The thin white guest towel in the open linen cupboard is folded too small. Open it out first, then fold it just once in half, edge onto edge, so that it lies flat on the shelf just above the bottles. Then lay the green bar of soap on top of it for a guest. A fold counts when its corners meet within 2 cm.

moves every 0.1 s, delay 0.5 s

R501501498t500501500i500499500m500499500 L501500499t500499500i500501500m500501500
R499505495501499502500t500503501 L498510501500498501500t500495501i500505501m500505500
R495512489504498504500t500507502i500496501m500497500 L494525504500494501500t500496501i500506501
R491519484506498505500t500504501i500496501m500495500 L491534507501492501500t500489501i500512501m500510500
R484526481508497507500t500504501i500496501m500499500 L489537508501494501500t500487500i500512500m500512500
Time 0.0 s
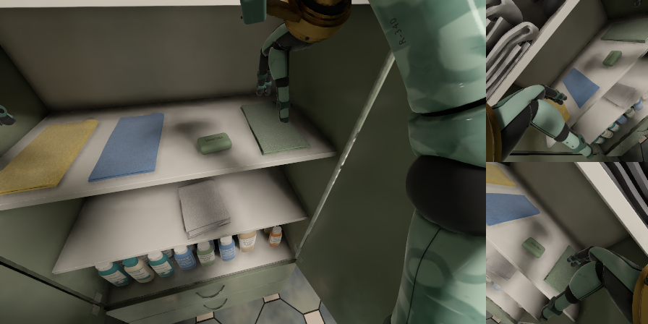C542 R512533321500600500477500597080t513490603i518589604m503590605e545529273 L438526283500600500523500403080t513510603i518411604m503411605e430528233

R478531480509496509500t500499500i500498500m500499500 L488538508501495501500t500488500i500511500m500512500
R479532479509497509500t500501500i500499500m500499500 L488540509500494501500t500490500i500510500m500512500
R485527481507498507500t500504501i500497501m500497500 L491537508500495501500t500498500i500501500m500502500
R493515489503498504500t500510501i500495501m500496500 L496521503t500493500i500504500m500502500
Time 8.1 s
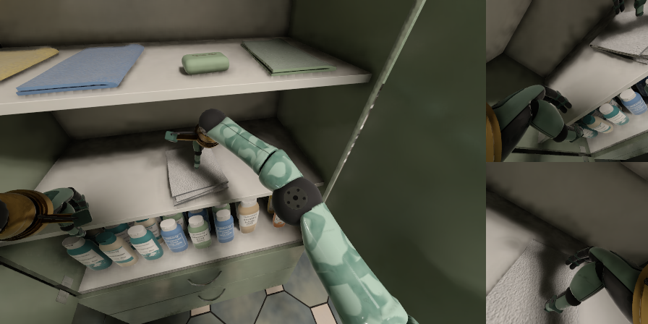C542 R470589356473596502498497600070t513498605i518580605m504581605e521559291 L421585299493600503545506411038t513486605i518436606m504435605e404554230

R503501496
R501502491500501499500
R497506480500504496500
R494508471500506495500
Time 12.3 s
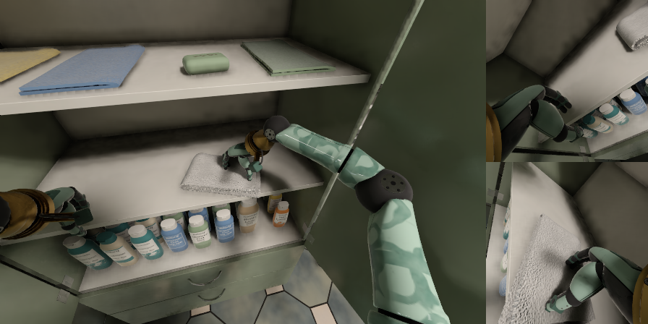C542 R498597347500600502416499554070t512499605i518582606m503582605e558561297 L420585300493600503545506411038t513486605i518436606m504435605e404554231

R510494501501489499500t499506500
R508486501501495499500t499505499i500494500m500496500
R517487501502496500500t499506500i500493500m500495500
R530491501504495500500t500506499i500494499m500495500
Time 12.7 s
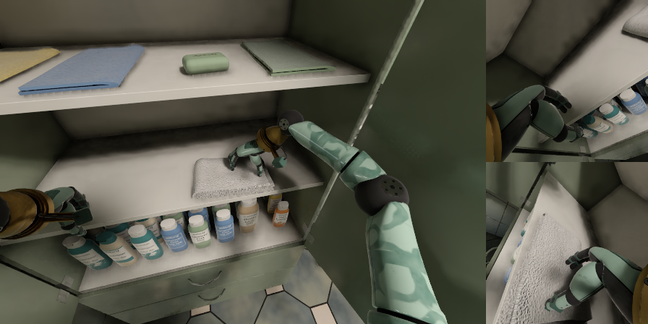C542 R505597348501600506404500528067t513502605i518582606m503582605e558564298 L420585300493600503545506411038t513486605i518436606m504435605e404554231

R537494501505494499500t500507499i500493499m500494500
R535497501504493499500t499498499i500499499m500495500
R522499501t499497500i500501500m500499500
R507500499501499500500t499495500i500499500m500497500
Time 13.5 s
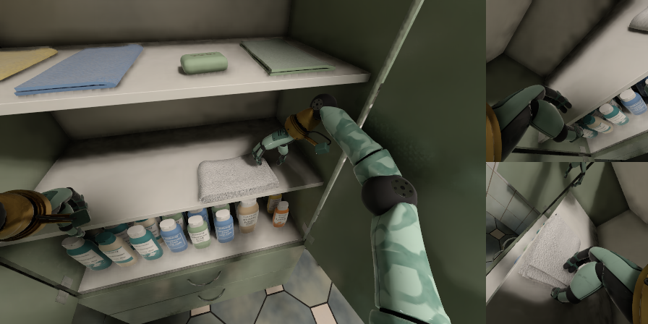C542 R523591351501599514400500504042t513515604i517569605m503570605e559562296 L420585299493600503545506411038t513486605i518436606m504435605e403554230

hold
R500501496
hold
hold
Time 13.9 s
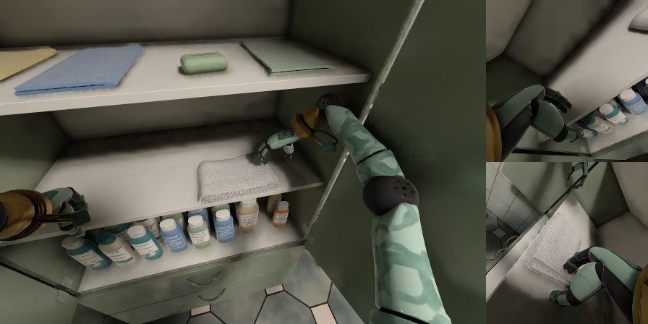C542 R524591351501599515400500504044t512511604i517568605m503568605e560562296 L420585299493600503545506411038t513486605i518436606m504435605e403554230

hold
R491510494500499504500
R484519491500499508500
R490517493500499507500
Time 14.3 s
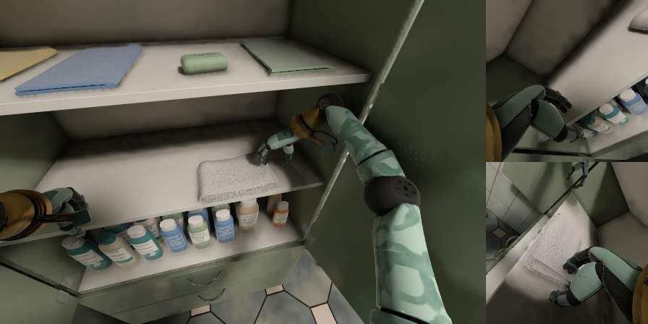C542 R524591350501599515400500504044t512511604i517568605m503568605e561562296 L420585299493600503545506411038t513486605i518436606m504435605e403554230

R497511496t500503500i500497500m500497500e502511502
R499506497t501504500m500499500e498508503
R498503499500500501500t500503500i501497500m500497500
R498502499t500502500m500499500
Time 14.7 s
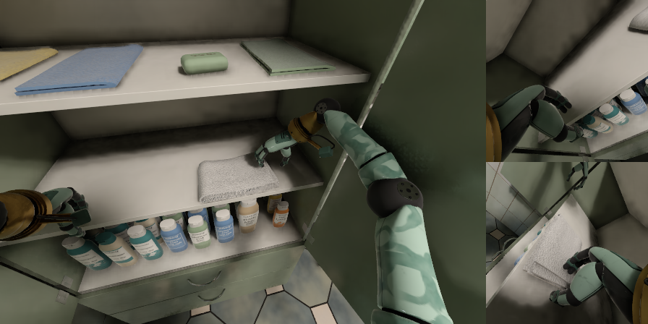C542 R520595349495599515400494503044t512511604i517568605m503568605e565565295 L420585299493600503545506411038t513486605i518436606m504435605e403554230

R498502498500500501500t500506500i500496500m500497500
R498502498t500504500i500496500m500495500
R498502499500499501500t500504500i500496500
R498502499500499502500t500503500i501496500m500495500
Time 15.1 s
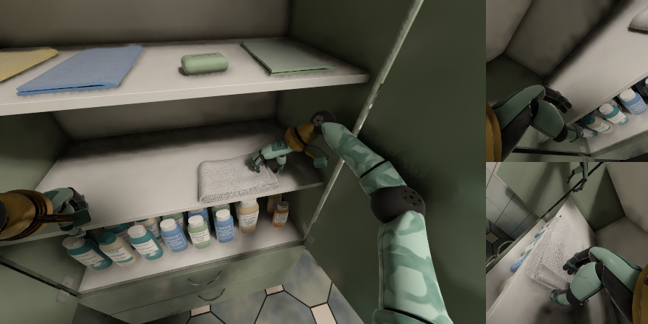C542 R518598349491598515400491503038t513514604i517564605m503566605e566568296 L420585299493600503545506411038t513486605i518436606m504435605e403554230

R498502498500500502500t500503500i501496500m500495500
R498502498500500503500t500504500m500495500
R498502499500499503500t500504500i500497500m500495500
R499502499500499504500t500504500i500497501m500495500
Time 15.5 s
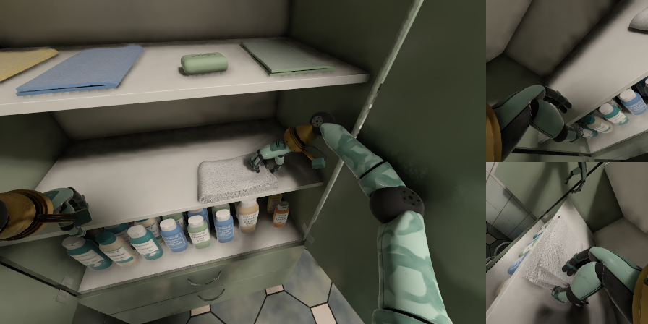C542 R517598349489598515401489502030t513518604i517560605m503561605e566569296 L420585299493600503545506411038t513486605i518436606m504435605e403554230

R499502499500499504500t500508500m500495500
R499502499500500503500t500505500i500497501m500495500
R499502499t500505500i500496500m500495500
R499502500t500505500i500496500m500495500
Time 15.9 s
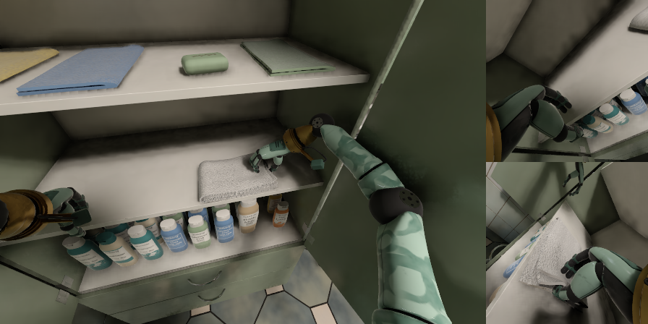C542 R516598349485598515401484502022t512520604i518555605m503556605e566570296 L420585299493600503545506411038t513486605i518436606m504435605e404554230

R499502500t500505500i500496500m500495500
Rt500506499i500496500m500494499
R499501499t501508499i500495500m500493499
R497495499500501497500t501503499i500494500m500493499
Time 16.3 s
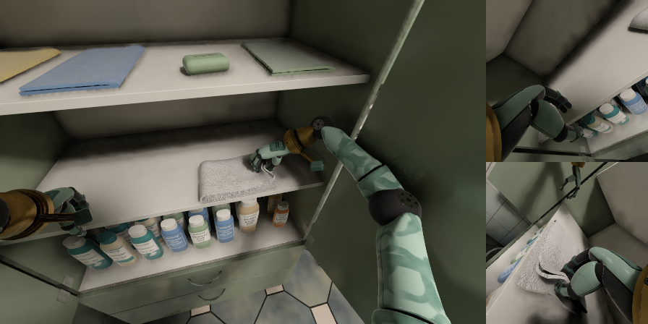C542 R514598349480597515402480501011t512526605i517549605m503550605e567571296 L420585299493600503545506411038t513486605i518436606m504435605e404554231

R494489499500501493500i500494499m500493499
R492486499500501492500i500493498m500498499
R492485498500502493500t501508499i500497499m501497499
R496490497t502512497i499495498m501497498
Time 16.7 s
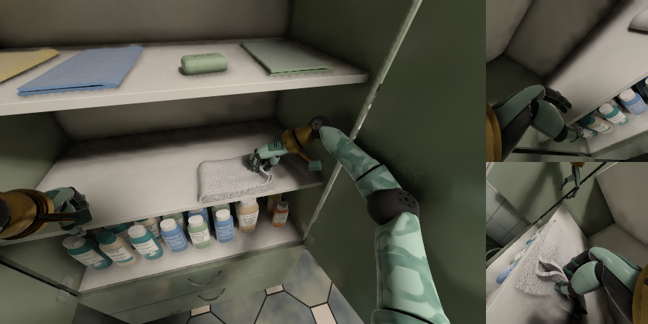C542 R513598349480597515402480501007t512527605i518546606m503547606e566570296 L420585299493600503545506411038t513486605i518436606m504435605e403554231

R500496497501500499500t502516496i499493497m501495497
R501500498t502516495i499491496m500494496
R501501499500500500500m500494497
hold
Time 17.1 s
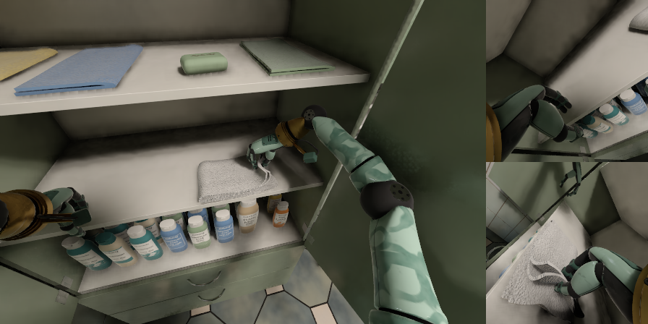C542 R510592349491598515401490504005t512526605i518543606m503544606e560565296 L420585299493600503545506411038t513486605i518436606m504435605e403554229

hold
R501500497
hold
R493495496501500504500
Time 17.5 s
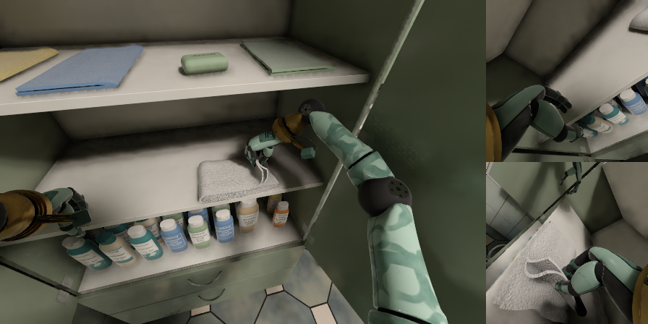C542 R510591349492598515400491504003t512528605i518544606m503544606e559564297 L420585299493600503545506411038t513486605i518436606m504435605e403554230

R479486492501500510500
R468482489502500514500
R462482488502501516500
R460485487502501515500
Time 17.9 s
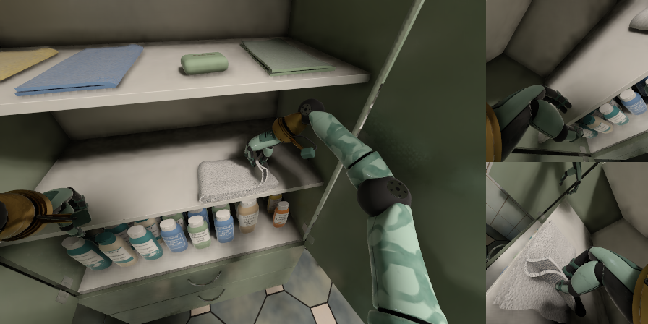C542 R510591349492599515400491504003t512528605i518544606m503544606e559564297 L420585299493600503545506411038t513486605i518436606m504435605e403554230

R458488487502501514500e491506504
R457490487502502513500e488508505
R457493487502502512500
R457498487502501510500
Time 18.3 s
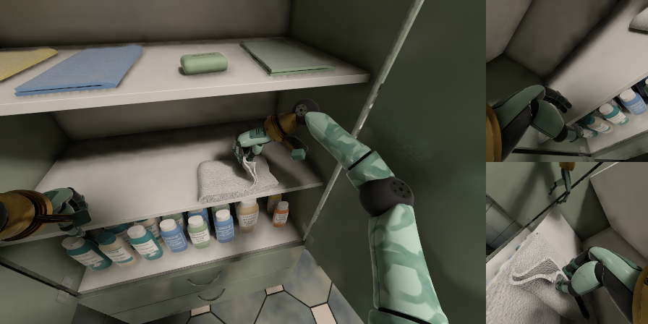C542 R496584346474595518404473504003t512529605i518545606m503544607e560564296 L420585299493600503545506411038t513486605i518436606m504435605e403554230

R456502488502502509500
R456507488502502509500
R457512487503502508500
R459515488502503506500
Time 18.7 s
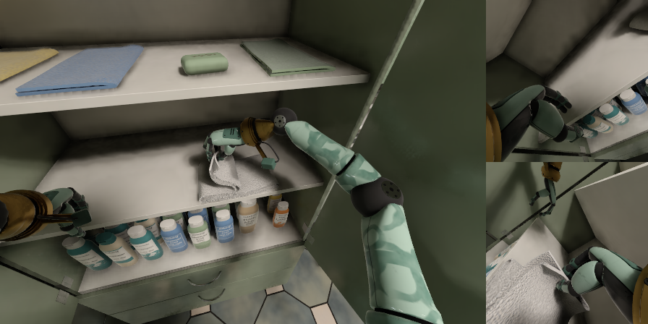C542 R477580341457588521411455505003t512529605i518545606m503545607e556566298 L420585299493600503545506411038t513486605i518436606m504435605e403554230

R459517488501503503500
R460520488501503502500
R461522488501503501500
R461523489501503500500
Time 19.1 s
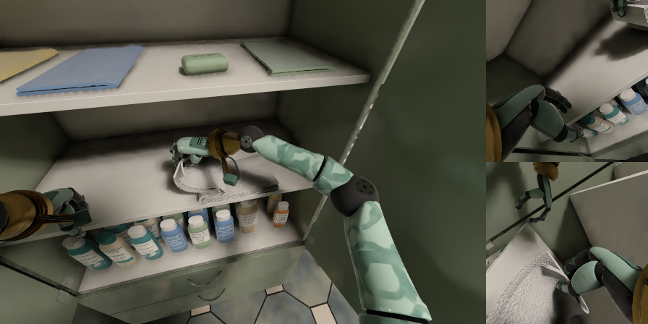C542 R456582336448582525417445506003t511530605i518545606m503545607e546566299 L420585299493600503545506411038t513486605i518436606m504435605e404554230

R461523489500504498500
R471518491t502512497i499491497m500494497
R487506494500502499500t502507498i499496498m500498497
R498500497t502500500i500503499m500504498
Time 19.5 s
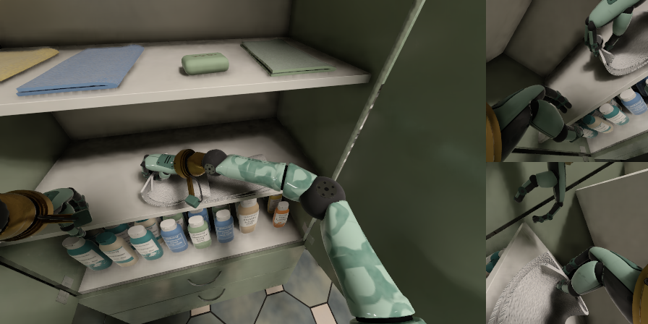C542 R438591332446580527419442509003t511530605i518545606m503545607e531566297 L420585299493600503545506411038t513486605i518436606m504435605e404554230

R500499499t502497500i500505499m501505498
R499498499t502494500i500507498m501506498
R499497498t502494500i500507499m501506499
R500497497t502492500i500506500m500506500
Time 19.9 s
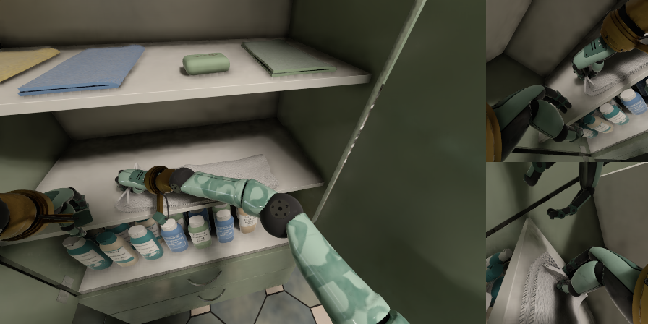C542 R425597329449581529418444513003t511530604i518546606m503546607e517570292 L421585299493600503545506411038t513486605i518436606m504435605e404554230

R501496497m500503501
R501495498t500495500i500504500m500504500
R501496498i500503500
R502493497t499496500i500505500m500505500
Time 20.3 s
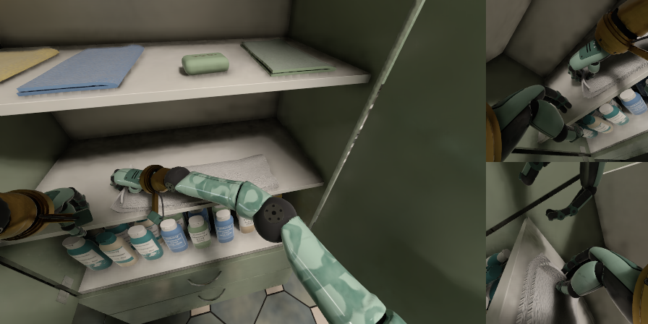C542 R424596329450581529418444513014t512526604i518553604m504553605e515571290 L421586299493600503545506411038t513486605i518436606m504435605e404554230

R502485497
R509484497500502499500t500495500i500505500m500505500 L502500500
R523491497499507497500e521471506 L504501502500501500500
R534498497497511496500t500498500 L506502504500502500500
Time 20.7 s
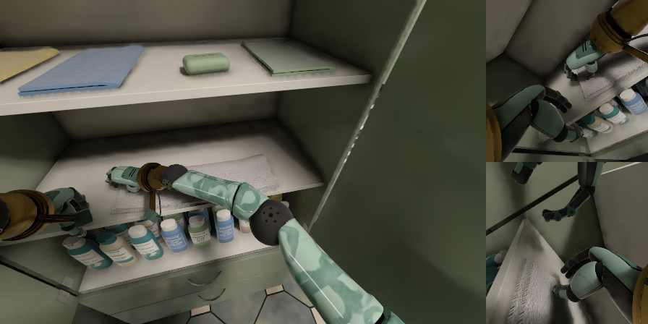C542 R423595330450581529418444513025t513520604i518558605m504558605e513572290 L421585299493600503545506411038t513486605i518436606m504435605e404554230

R540502497495512496500t500498500 L506502505500502500500
R543503498494513495500t500499500i500501500 L505502505500502500500
R545502499494515494500 L505503505500503500500
R547501500494517494500 L505503506500503500500
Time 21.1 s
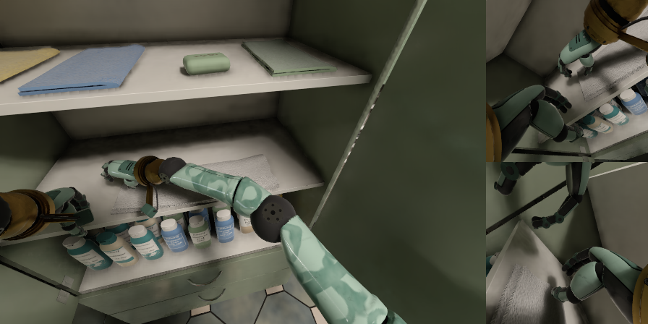C542 R427590330453583531417446517035t513516604i518563605m504563605e518563290 L421586300494600503544506411038t513486605i518436606m504435605e405554231

R548502500493517494500 L506503507500503501500
R547502500492516495500 L507503507500503501500
R547502501492515495500 L507503507501502500500
R547502501492515495500 L507503506501502500500
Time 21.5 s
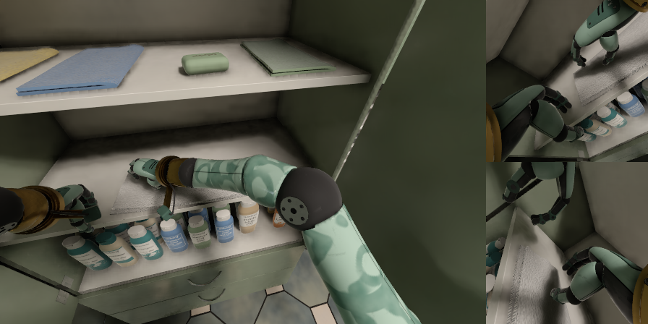C542 R445590331465588533419454537037t513514604i518564605m504564605e520541278 L423587302494600503541505409038t513486605i518436606m504435605e405553233

R547502500492515496500 L506503506500503500500
R547502500492516496500 L506503506500503500500
R547501501492516496500 L506503506500503500500
R547501502492515496500 L506503506500503500500
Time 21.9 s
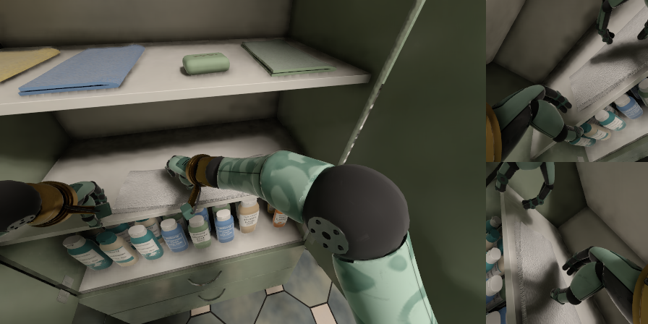C542 R467590332480593530429465561037t513514604i518564605m504564605e525532269 L425588306493600503537506407038t513486605i518436606m504435605e406552236

R547502502491515497500 L506503506500503500500
R548502502491515498500e530500506 L507503507500503500500
R549502502491515498500 L507503507500503500500
R549502503491515499500 L506503506
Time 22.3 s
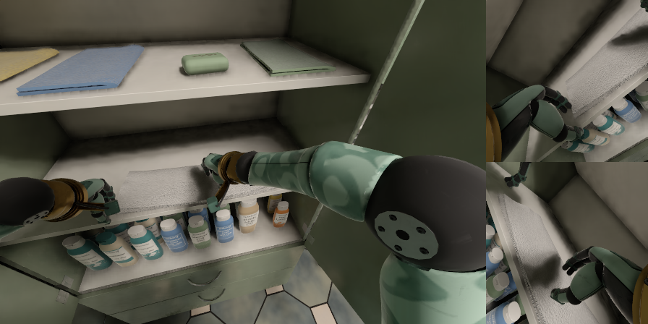C542 R488590333491597523444476580037t513514604i518564605m504564605e535527266 L427590309493600503533505406038t513486605i518436606m504435605e407552239

R536501502493511499500 L505502504501502500500
R516500500497505499500
L500500499500500500500
hold
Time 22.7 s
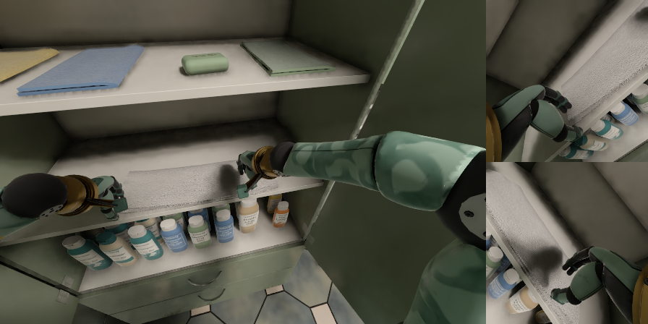C542 R509591334497599511464489593037t513514604i518564605m504564605e548526267 L430592313494600503529505404038t513486605i518436606m504435605e408551241

hold
hold
hold
R501500501
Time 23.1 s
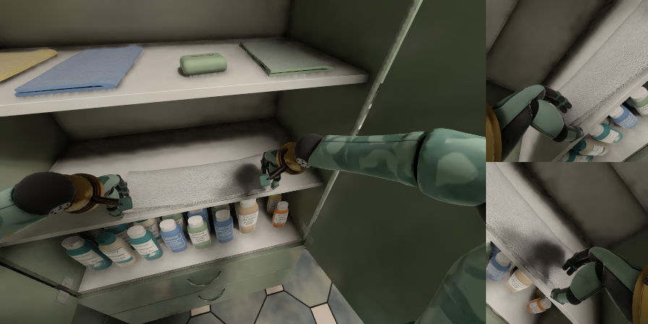C542 R518591334498600505474495596037t513514604i518564605m504564605e553527266 L430592314494600503527505404038t513486605i518436606m504435605e408552242

hold
hold
R500502500t500499500i500501500m500501500 L500502501500501500500t500501500i500499500
R495513505497501499500 L495512511498504497500m500499500
R491523509494502498500 L491521521496506494500
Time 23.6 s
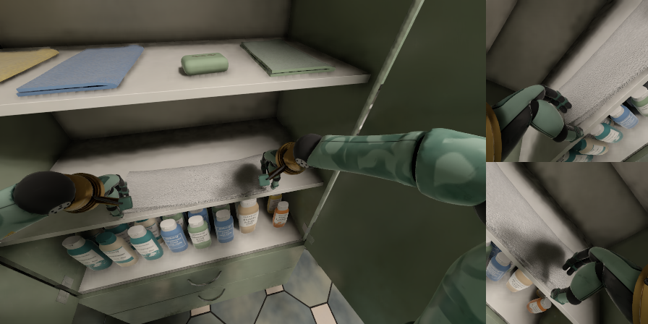C542 R518591334499600505474495596037t513514604i518564605m504564605e553527267 L430592314494600503528505404038t513486605i518436606m504435605e408551242

R494521508 L493519516497505495500
R499513502 L498512504
R502505495 L502504493500500500500
R503502492i500501501m500501501 L503503489i500499500
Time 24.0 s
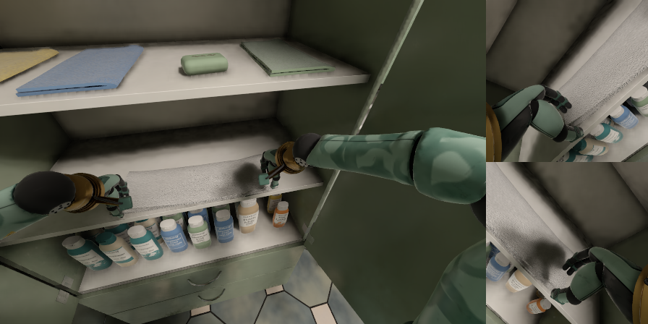C542 R518592335499600504474496596038t513514604i518565605m504564605e551528270 L430593315494600503526504404038t513486605i518435606m504435605e408553244

R503503492499500500500 L503503488
R502503493t500502500i500496500m500497500 L503503489t500498500i500504500m500503500
R502503496t500504500i500497500m500499500 Lt500495500i500503500m500501500
R501503499t500503500i500497500m500497500 L501503498499500500500t500496500m500503500
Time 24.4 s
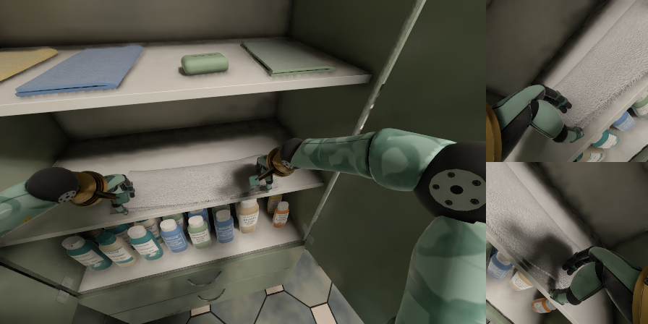C542 R516599338500600500475500597039t513514604i518566605m504565605e548529273 L428599320500600500521500402039t513487605i518435606m504434605e408555246

R501503501t500503500i500495500m500495500 L500503500t500497500i500506500m500505500
R501503501500500500500t500504500i500495500 L500503501t500496500
R501503501i500495500m500496500 L500503501i500506500m500505500
R501502501t500504500i500494500m500496500 L500503501t500495500i500506500m500504501
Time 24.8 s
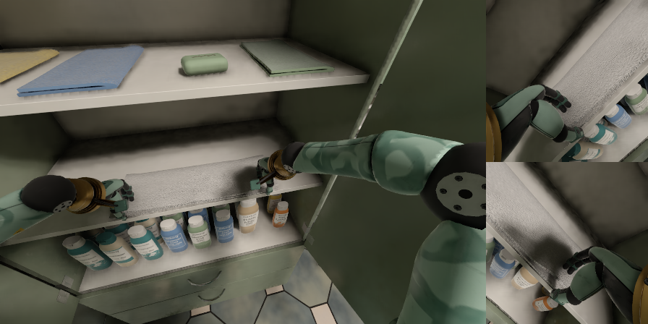C542 R516599336500600500475500597039t513514604i518566605m504566605e548529272 L429599316500600500521500402039t513486605i518434606m504434605e407556244

R501502501t500504500i500494500m500496500 L501503501i500507500m500504501
R501503501i500494500m500496501 L501503501t500495499i500507499m500505500
R501503501t500504500i500494500m500496501 L500503501t500496500i500507500m500505500
R501502501t500504500i500494500m500496501 L500503501t500498499i500504499m500501499
